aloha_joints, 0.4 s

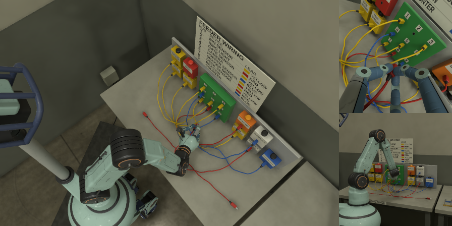R joints 38 22 134 -60 -61 103, 477 -158 166, 89 23 -38, 29 -95 11, 5, tips 0 -14 145, 3 2 140, -12 7 145. Torso joints 280. Base. Camera 96 -373 1343, 28 28 -92, 63 -78 -5
[0.666, 0.379, 2.343, -1.049, -1.067, 1.794, 0.04, 0.000, -0.014, 0.145, 0.003, 0.002, 0.140, -0.012, 0.007, 0.145, 0.280, 0.000, 0.000, 0.000]

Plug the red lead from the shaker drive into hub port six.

[0.525, 0.475, 2.256, -0.627, -0.995, 1.749, 0.04, -0.001, 0.007, 0.133, -0.007, -0.004, 0.133, 0.009, -0.014, 0.126, 0.280, 0.000, 0.000, 0.000]
